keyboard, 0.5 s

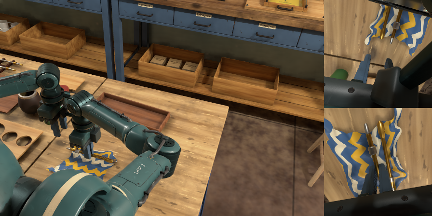R -210 779 708, 0 100 0, 32 0 95, 7. L -308 729 767, 0 100 0, -32 0 -95, 30. Base. Camera 816, 2 63 77, 100 -4 0

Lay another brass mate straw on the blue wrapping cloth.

R> a1 f7 w1 x2
